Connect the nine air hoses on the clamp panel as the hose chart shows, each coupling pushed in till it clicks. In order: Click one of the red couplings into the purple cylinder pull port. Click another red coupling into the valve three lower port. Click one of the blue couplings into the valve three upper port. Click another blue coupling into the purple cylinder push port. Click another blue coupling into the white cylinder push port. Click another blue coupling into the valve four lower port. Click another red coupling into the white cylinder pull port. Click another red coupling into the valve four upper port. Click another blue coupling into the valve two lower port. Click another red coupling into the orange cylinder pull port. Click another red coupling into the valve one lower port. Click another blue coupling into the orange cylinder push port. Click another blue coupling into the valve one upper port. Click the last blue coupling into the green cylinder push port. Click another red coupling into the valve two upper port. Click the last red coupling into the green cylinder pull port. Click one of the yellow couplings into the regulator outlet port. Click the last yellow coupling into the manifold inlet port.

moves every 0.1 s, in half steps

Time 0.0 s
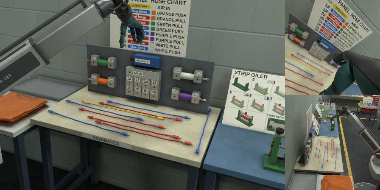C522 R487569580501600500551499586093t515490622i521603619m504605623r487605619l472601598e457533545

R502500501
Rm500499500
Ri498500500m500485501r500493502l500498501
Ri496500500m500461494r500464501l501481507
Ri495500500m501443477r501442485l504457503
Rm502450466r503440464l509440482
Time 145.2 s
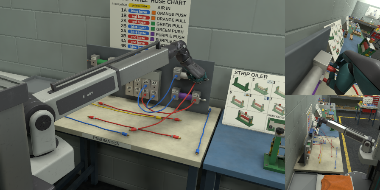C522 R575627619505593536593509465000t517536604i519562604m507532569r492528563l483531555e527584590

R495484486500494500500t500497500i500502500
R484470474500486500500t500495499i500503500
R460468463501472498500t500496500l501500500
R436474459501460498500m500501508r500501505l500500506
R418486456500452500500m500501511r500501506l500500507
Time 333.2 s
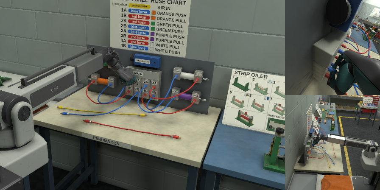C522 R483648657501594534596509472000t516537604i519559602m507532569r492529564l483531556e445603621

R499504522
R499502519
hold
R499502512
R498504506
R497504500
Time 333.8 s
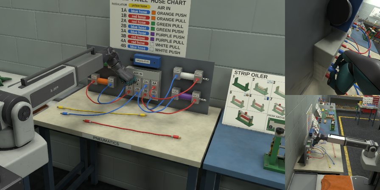C522 R483648657501594535596509472000t517537604i519559602m507532569r492529564l483531556e445603622

R496504495
hold
hold
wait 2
Rt503525479
Rt501515491i503487492
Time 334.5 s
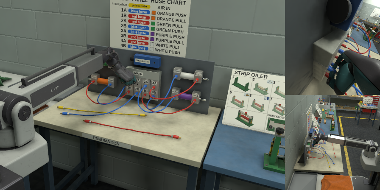C522 R483649656501594534596509473000t518537604i519559602m507532569r492529564l483531556e444603621

R499502502t501500500i500501500r500500501l501500500
Rt500499500r500500499l500500499
Rr500500499l499500500
Rt500499500i500499500r500500499l500500501
Rt500498500i500499500l500500501
R498492496500498500500t500494501i499503501m500500501r500500501l501500501
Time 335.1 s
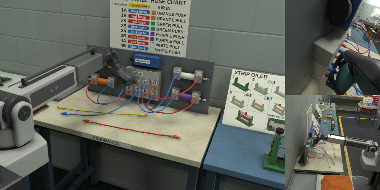C522 R483649656501594534596509473000t518534605i519562603m507532569r492529564l482531556e444603621

R493476485500494500500t500494499i499505501m500500503r499501505l501499505
R479464478500484500500t499496499i499505501m500502511r499501506l500501509
R457462474501472498500t499499499i499502501m500501507l500500506
R436470476503462500500i500499501m499503510r500500506l500502509
R423478480503456500500t500501500m499502507r500500505
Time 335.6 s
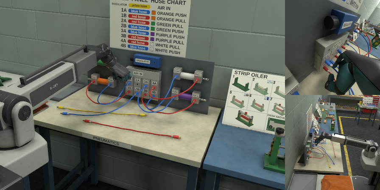C522 R472641651494594534600508495006t517529604i518566605m506534581r492530574l482531566e438597610

R418488484502452501500i500499500m499502507r500501504
R418492484502450501500m500501503r500501502
R423496484503450502500m500501502r500501502l500501502
R424500485503448502500m500501502
R430504485503448502500
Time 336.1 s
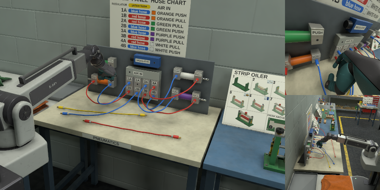C522 R450639646479593530592508539006t518530604i518566605m506536586r492531578l482532570e427596596

R434506482503448502500l500500501
R444506482502454504500
R457506484502460504500
R474504489502472504500
hold
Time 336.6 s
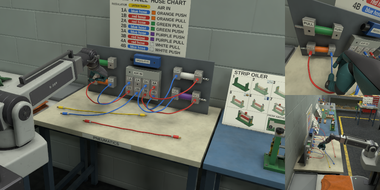C522 R438640642469592523574508567006t518530604i518566605m506536587r492531578l482532570e425598587

hold
hold
R503502500500500500500
B499501500
B492505500
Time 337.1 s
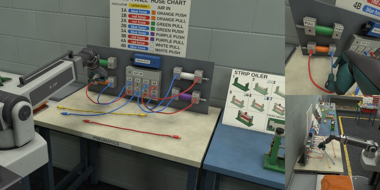C522 R438640642469592523573508567006t518530604i518566605m506536587r492531578l482532570e425598586

B479511500
B466518500
R495494497 B460522500
B460522500
B467518500
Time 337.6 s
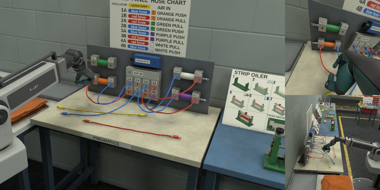C522 R420640632469592523573508567006t518530604i518566605m506536587r492531578l482532570e409598577

B479511500
hold
hold
hold
hold
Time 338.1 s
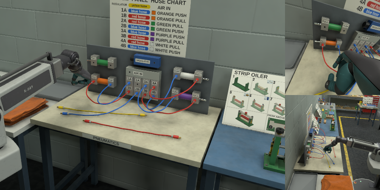C522 R417640630469592523573508567006t518530604i518566605m506536587r492531578l482532570e404598574

R493508490500486500500
R487522484502470501500
R481532474502458501500
R478536469502452501500
R476540465503452502500
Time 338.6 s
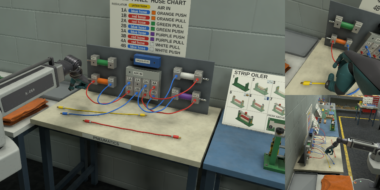C522 R412647624463592514549507587006t518530604i518566605m506536587r492531578l482532570e408603570

R477540467503454502500
R479538468502458501500
R478538469502460501500
R478542469500462503500
R479546470500464503500
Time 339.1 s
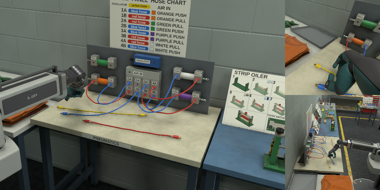C522 R406658615460592501515505599006t518530604i518566605m506536587r492531578l482532570e412612565

R481554472500464503500
R483560473500468503500
R488558479499476502500
R494552488500486500500
R499532494500494500500
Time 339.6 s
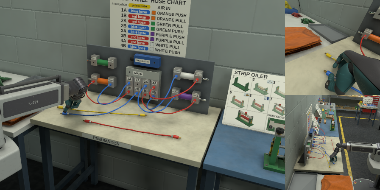C522 R402672609460591493493505600006t518530604i518566605m506536587r492531579l482532570e414624564

hold
R502500501
hold
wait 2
R502512501
R502524501
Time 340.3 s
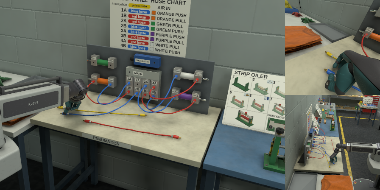C522 R402674609460591493493505600006t518530604i518566605m506536587r492531578l482532570e414625564

R503530502
R502526501500502500500
R502518501
R503510500
hold
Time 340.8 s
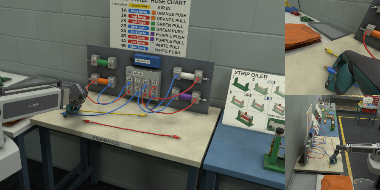C522 R402678610460591494494504600005t518530604i518564603m506536587r492531578l482532570e414629564

Ri499501502
hold
Ri499502503
Rt500501500i499501502
Rt500505500i500497501
R501508498
Rt500504500i500497501
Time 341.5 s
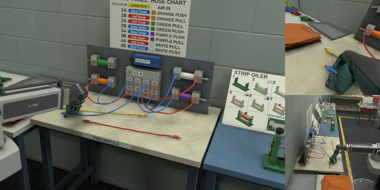C522 R402678610460591494494504600001t518533604i519561603m506536587r492531578l482532570e414630564

Rt500499500i500501501
Rt501509495i502491496m500499498r500499497l501500499
Rt502519488i504482488m500498496r500499496l501499496
Rt503526483i505477482m500498496r500499496l502499496
Rm500498496r500499496l502499496
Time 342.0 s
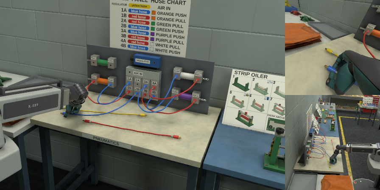C522 R402679610460591494494504600000t518536602i519559602m506535583r492531575l483531567e414630564

Rt503526482i505477482m500498496r500499496l502500496
Rm500499496r500499496l501499496
Rm501499496r500499496l501499496
Ri505477480m501499496r500499496l500499496
R502500501m500499496r500499496
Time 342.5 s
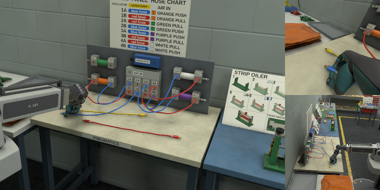C522 R402679609460591494494505600000t518537603i519559603m507533578r492529571l484530561e414630564

R505480503498504499500m500499496r500499496
R509456509498510499500t503524482i505478482m500499496r500499496l500501498
R520436517500520500500t503520486i504481486m500499496r500500496
R530430524500530500500t503516489i503484490m500499496r500500496l500500497
R538432529497540500500t503514490i503486491m500500497r500500496l500501498
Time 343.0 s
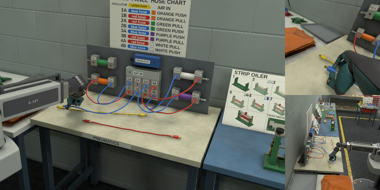C522 R406667613460592498508505600000t518537604i519559603m507531571r492528565l483531556e414620564

R540440531497542500500t503517488i504483488m500501498
R543442536497546500500t503520486i505481486r500501498l501500501
R545444540498550499500t503522483i505479483
R551442546498554499500t503525481i506477481
R554440548498556499500t504526480i506476480
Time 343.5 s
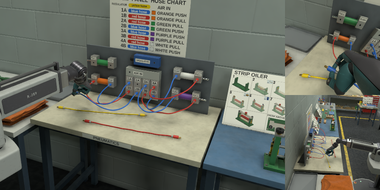C522 R417651623462591513548508587000t518537604i519559603m507532569r493529563l483531555e413607569

R556440549499556502500r499500499
R556440552500556500500t504526479
R555444554500556500500
R553446553498558499500
R554448551500558497500
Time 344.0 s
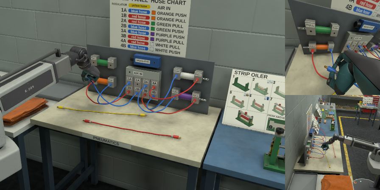C522 R430637635470591528581510557000t518537604i519559603m507532569r492528563l483531556e413594582

R550452550500558497500
R547460548500558497500
R543468543498558499500
R543476540498560499500
R538486539497560498500
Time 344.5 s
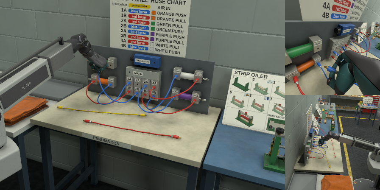C522 R443625648489592539599510504000t517537604i519559603m507532569r492528563l483531556e412584602

R537496544496556499500
R537504551496550499500
R533510553496534499500
R526510546498518499500
R515508528
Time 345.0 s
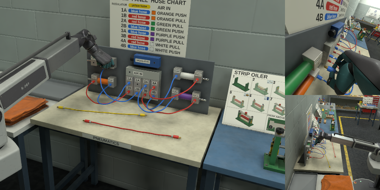C522 R452626661504593538594509468000t517537604i519559603m507532569r492528563l483531556e414584624

R506504509500502500500t504524481i505479483l500500501
Rt504520484i504482487
Rt503516488i503485491m500500499r500500498l500500499
Rt502512492i502489494
Rt502512491m500501500r500500499l501500500
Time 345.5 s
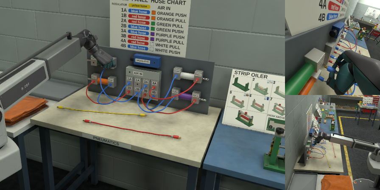C522 R453627662504593537594509467000t518536604i519559604m507532569r492528563l483531555e415584626

Rm500500501l501500502
hold
hold
hold
Rt501512493i503487491
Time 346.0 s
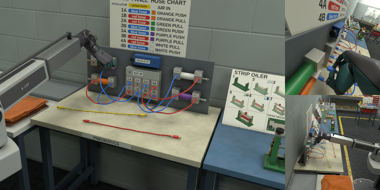C522 R453627662504593537594509467000t519537603i519560604m507532569r492528563l483531556e415584626

hold
R503500502
R504500508500498500500
R504500512501496498500
R502500511503496500500
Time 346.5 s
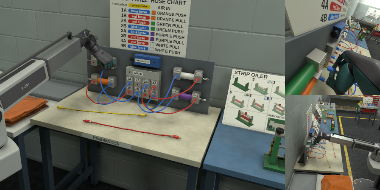C522 R453627663504593538594509468000t518536603i519560604m507532569r492528563l483531556e415584627

hold
hold
hold
R503500500
R503500502
Rt501511494
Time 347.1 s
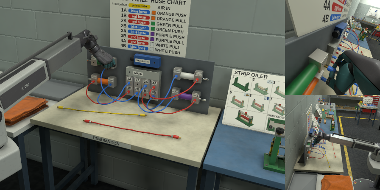C522 R453627665504592539595509469000t518536603i519560604m507532569r492528563l483531556e415585627

R502500504
R504500505
R505500506
R505500506
R503500510
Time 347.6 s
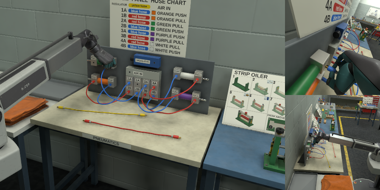C522 R453627666504592539595509469000t518536603i519560604m507532569r492528563l483531556e416585628

R503500510t502514492i504484489m500501500
R504500512t502517490i504482486
R505500513t503519488i505480484
R505500513t503522486i505478482
R502502511t504524483i506476479
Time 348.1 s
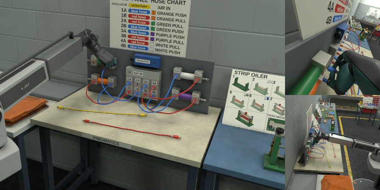C522 R454626667504592539595509469000t517537603i519559603m507533570r492528563l483531556e416584630

R502502511t505525482i507476478
hold
hold
hold
R502504514
R503504517
